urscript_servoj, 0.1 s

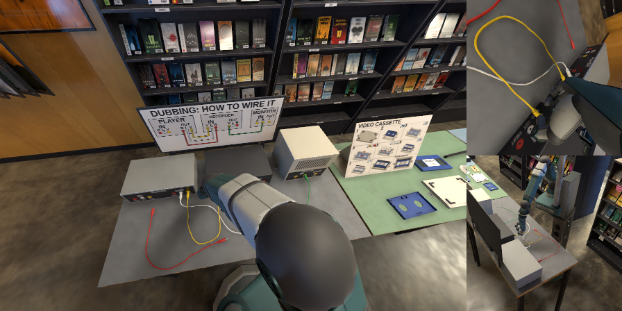R joints -91 33 107 14 -71, 81 550 78, 57 17 -80, -76 48 -44, 14, tips 17 27 106, 17 67 108, 6 43 74. Torso joints 665. Base. Head 57 51. Camera -19 237 750, 34 52 -78, 84 -54 0
servoj([-1.5814, 0.5822, 1.8711, 0.2462, -1.2466])
rq_move(219)
set_thumb([0.017, 0.027, 0.106])
set_index([0.017, 0.067, 0.108])
set_middle([0.006, 0.043, 0.074])
set_torso([0.665])
set_base([0.000, 0.000, 0.0000])
set_head([0.9984, 0.8987])

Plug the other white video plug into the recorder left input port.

servoj([-1.5720, 0.5703, 1.8519, 0.3061, -1.1097])
set_thumb([0.017, 0.026, 0.107])
set_middle([0.006, 0.043, 0.075])
set_base([0.000, 0.000, -0.0001])
